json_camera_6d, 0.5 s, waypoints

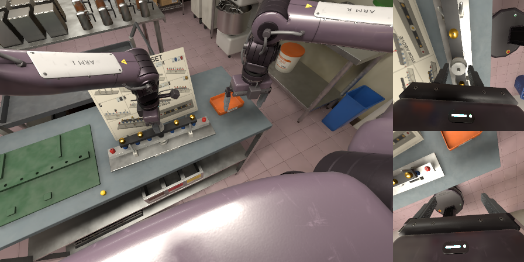R 163 -90 595, 0 54 84, 99 -12 7, 110. L -153 -24 654, 0 53 85, 17 83 -53, 46. Base. Camera 1478, 0 -53 -85
{"right": {"position": [0.163, -0.090, 0.595], "rotation": [-0.137, -0.837, 0.530, 0.991, -0.117, 0.072], "gripper": 0.110}, "left": {"position": [-0.153, -0.024, 0.654], "rotation": [0.986, -0.142, 0.090, 0.168, 0.834, -0.525], "gripper": 0.046}, "base": [0.000, 0.000, 0.000]}

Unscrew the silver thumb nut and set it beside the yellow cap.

{"right": {"position": [0.163, -0.090, 0.595], "rotation": [-0.137, -0.836, 0.531, 0.991, -0.117, 0.071], "gripper": 0.110}, "left": {"position": [-0.152, -0.025, 0.654], "rotation": [0.925, 0.323, -0.201, -0.381, 0.782, -0.494], "gripper": 0.006}, "base": [0.000, 0.000, 0.000]}
